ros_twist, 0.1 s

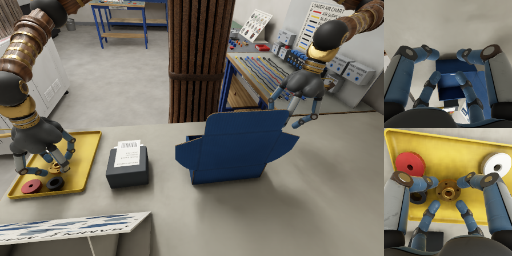R 633 -572 30, -1 0 -100, -81 58 1, 59, tips 0 -40 178, 38 0 177, 0 39 177, -39 0 177. L 581 236 157, 14 -17 -98, 65 76 -4, 55, tips 0 37 179, 37 0 179, 0 -37 179, -37 0 179. Base. Camera 1075 -183 549, -76 12 -64, 10 99 6

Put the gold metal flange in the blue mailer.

right_twist: {linear: {x: 0.000, y: -0.007, z: -0.017}, angular: {x: 0.00, y: 0.00, z: 0.00}}
right_gripper: {position: 0.062}
right_thumb: {thumb_x: 0.000, thumb_y: -0.013, thumb_z: 0.004}
right_index: {index_x: 0.036, index_y: 0.000, index_z: 0.002}
right_middle: {middle_x: 0.000, middle_y: 0.020, middle_z: 0.004}
right_ring: {ring_x: -0.030, ring_y: 0.000, ring_z: 0.004}
left_twist: {linear: {x: 0.000, y: 0.000, z: 0.000}, angular: {x: 0.00, y: 0.00, z: 0.00}}
left_gripper: {position: 0.055}
left_thumb: {thumb_x: 0.000, thumb_y: 0.000, thumb_z: 0.000}
left_index: {index_x: 0.000, index_y: 0.000, index_z: 0.000}
left_middle: {middle_x: 0.000, middle_y: 0.000, middle_z: 0.000}
left_ring: {ring_x: 0.000, ring_y: 0.000, ring_z: 0.000}
cmd_vel: {linear: {x: 0.000, y: 0.000}, angular: {z: 0.00}}
